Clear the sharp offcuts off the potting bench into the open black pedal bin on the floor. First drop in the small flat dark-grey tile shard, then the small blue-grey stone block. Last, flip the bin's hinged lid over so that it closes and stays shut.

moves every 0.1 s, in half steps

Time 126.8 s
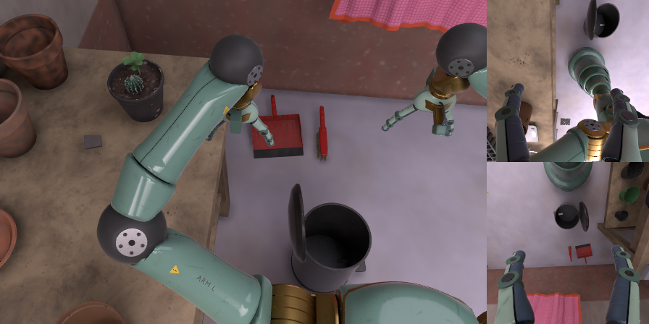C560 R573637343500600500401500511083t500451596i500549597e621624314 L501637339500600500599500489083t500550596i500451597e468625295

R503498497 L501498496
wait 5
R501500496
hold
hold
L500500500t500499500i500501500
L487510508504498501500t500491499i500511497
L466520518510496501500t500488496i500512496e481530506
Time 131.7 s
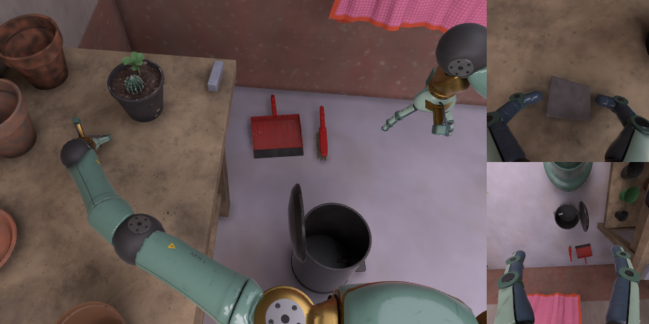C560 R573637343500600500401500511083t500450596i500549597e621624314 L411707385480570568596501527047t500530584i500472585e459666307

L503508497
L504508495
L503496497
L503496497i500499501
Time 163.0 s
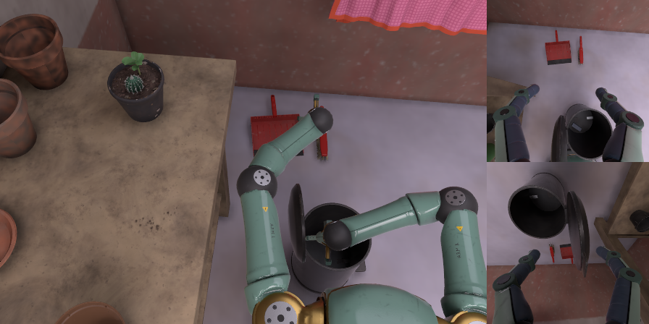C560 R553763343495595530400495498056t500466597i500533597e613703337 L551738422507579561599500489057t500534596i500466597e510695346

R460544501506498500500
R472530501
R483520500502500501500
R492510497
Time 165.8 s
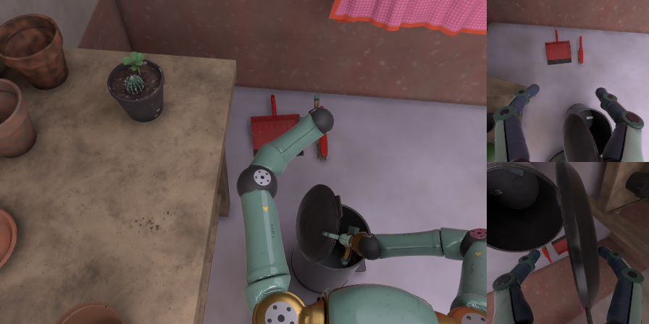C560 R571795355464580547412454510058t500466597i500535597e638726320 L552738422506579561599500489057t500534596i500466597e510695346

R564542503503516533500
R560546504503514533500 L499498497
R556550503502514530500i500500501
R550556503500516530500i500501500
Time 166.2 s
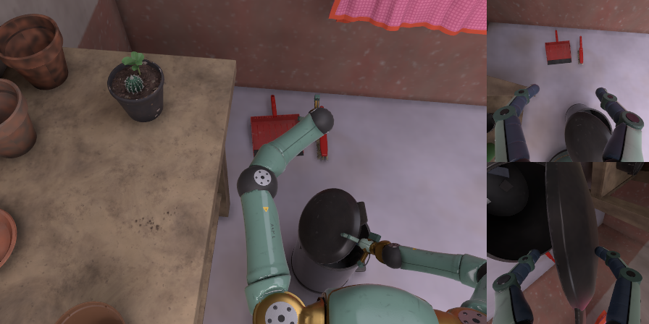C560 R583804357452570553425436517055t500466597i500532597e646736305 L552738422506579561599500489057t500534596i500466597e510695346

R544560503500514532500
R542562502498514531500
R534558499497512527500
R527550497498510523500
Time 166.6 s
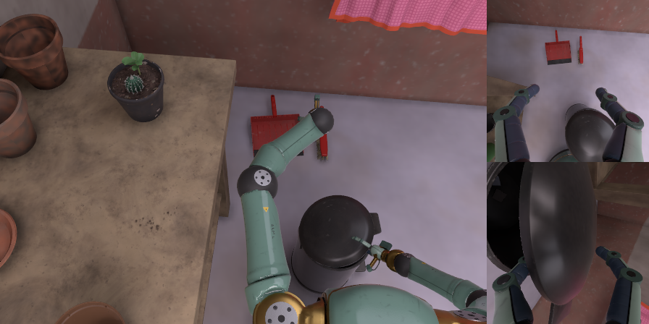C560 R594819357443558558446420526056t500466597i500533597e640749293 L552738422506579561599500489057t500534596i500466597e510695346

R521542495498510518500
R517536495498508516500
R512526496498506512500
R508518494497504508500
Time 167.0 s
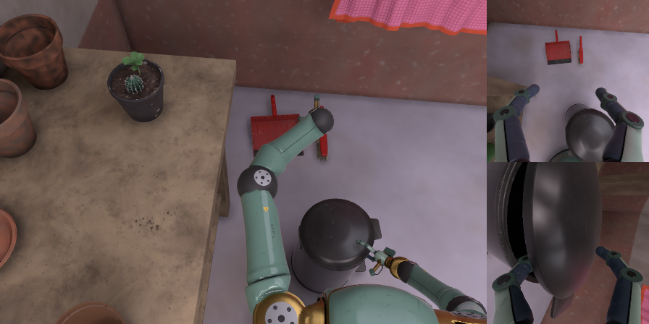C560 R598827357439552560458415531057t500465597i500533597e632755292 L552738422506579561599500489057t500534596i500466597e510695346

R512510489t500501499
R519502481
R530494470
R537486462
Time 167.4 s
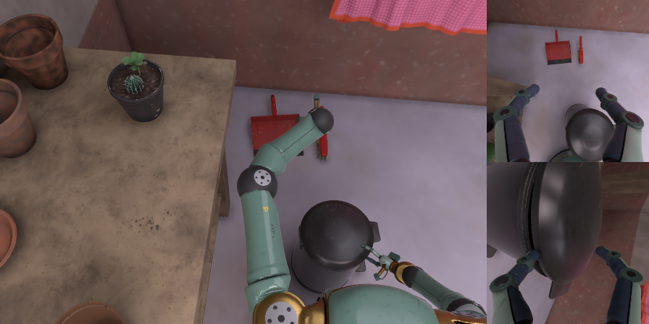C560 R601829354439551560459414532057t500465596i500533597e633755289 L552738422506579561599500489057t500534596i500466597e510695346

R537470462
R531452466t500500501
R530434470
R529424472
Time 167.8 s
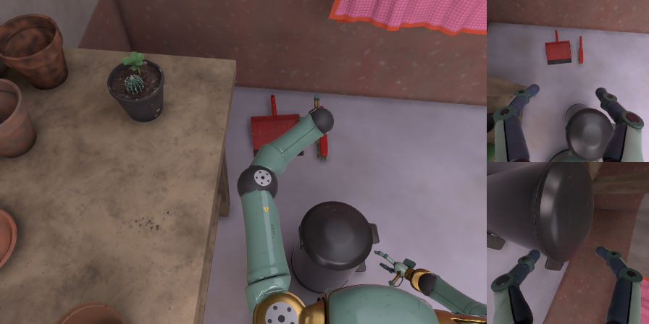C560 R609821346439552560459414532056t500466596i500533597e647748280 L552738422506579561599500489057t500534596i500466597e510695346

R524430474
R515442480
R509456486
R508470490
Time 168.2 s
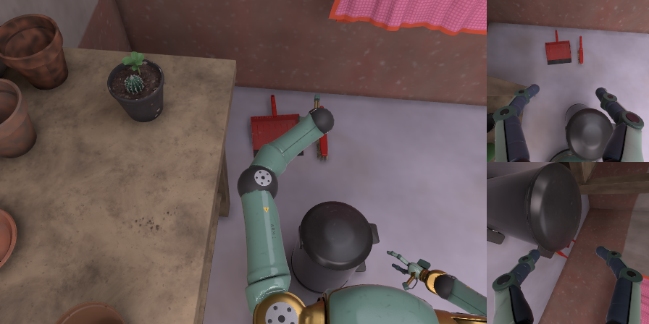C560 R614806341439552560459414532056t500466597i500533597e657738274 L552738422506579561599500489057t500534596i500466597e510695346

R504484495
hold
R499498497
R499498497
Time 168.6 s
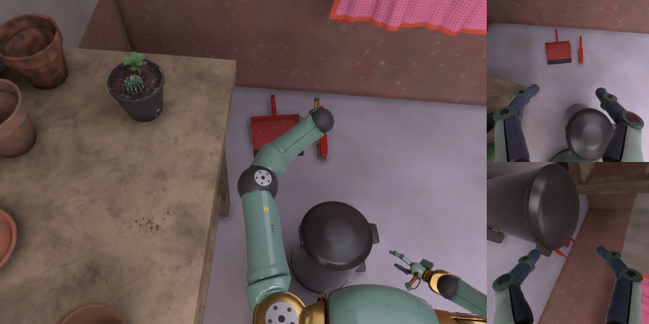C560 R615804340439551560459414532056t500466597i500533597e658737274 L552738422506579561599500489057t500534596i500466597e510695346

hold
hold
hold
hold
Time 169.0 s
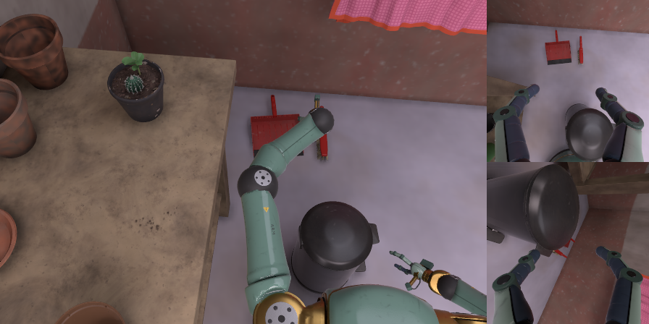C560 R615804340439551560459414532056t500466597i500533597e658737274 L552738422506579561599500489057t500534596i500466597e510695346

hold
hold
hold
hold
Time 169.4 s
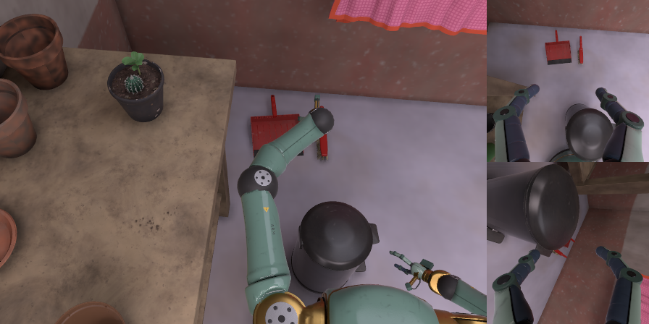C560 R615804340439551560459414532056t500466597i500533597e658737274 L552738422506579561599500489057t500534596i500466597e510695346

done
